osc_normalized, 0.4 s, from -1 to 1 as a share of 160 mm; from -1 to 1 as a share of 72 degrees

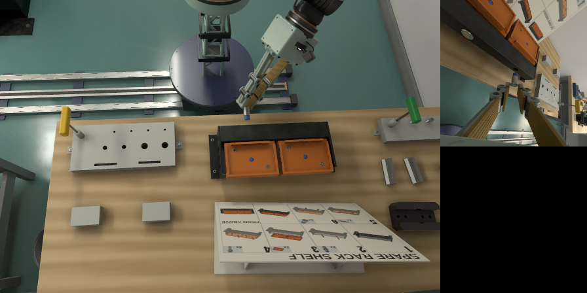R 569 50 85, 47 -50 -72, 16 -76 63, 24. Base. Camera 977 -108 871, -32 8 -94, 7 100 6

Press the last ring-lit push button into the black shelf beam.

[0.062, 0.000, -0.124, -0.095, -0.159, 0.017, 1.00, 0.000, 0.000, 0.000]
